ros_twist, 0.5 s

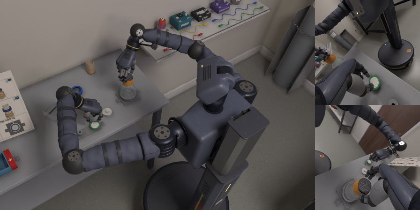R 502 109 961, 0 0 -100, -43 90 0, 51, tips 15 14 124, 23 80 126, 7 80 125, -10 40 66, -22 40 58. L 418 349 862, 0 0 -100, 34 94 0, 9, tips 15 -29 125, 15 -64 125, 7 -43 74, -10 -40 66, -21 -39 60. Base. Camera -382 665 2063, 47 -41 -78, -58 -81 8

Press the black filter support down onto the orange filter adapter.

right_twist: {linear: {x: 0.000, y: 0.020, z: 0.032}, angular: {x: 0.00, y: 0.00, z: 0.00}}
right_gripper: {position: 0.052}
right_thumb: {thumb_x: 0.000, thumb_y: 0.000, thumb_z: 0.000}
right_index: {index_x: 0.000, index_y: 0.000, index_z: 0.000}
right_middle: {middle_x: 0.000, middle_y: 0.000, middle_z: 0.000}
right_ring: {ring_x: 0.000, ring_y: 0.000, ring_z: 0.000}
right_little: {little_x: 0.001, little_y: -0.002, little_z: 0.001}
left_twist: {linear: {x: 0.000, y: 0.000, z: 0.000}, angular: {x: 0.00, y: 0.00, z: 0.00}}
left_gripper: {position: 0.010}
left_thumb: {thumb_x: 0.000, thumb_y: 0.000, thumb_z: 0.000}
left_index: {index_x: 0.000, index_y: 0.000, index_z: 0.000}
left_middle: {middle_x: 0.000, middle_y: 0.000, middle_z: 0.000}
left_ring: {ring_x: 0.000, ring_y: 0.000, ring_z: 0.000}
left_little: {little_x: 0.000, little_y: 0.000, little_z: 0.000}
cmd_vel: {linear: {x: 0.000, y: 0.000}, angular: {z: 0.000}}
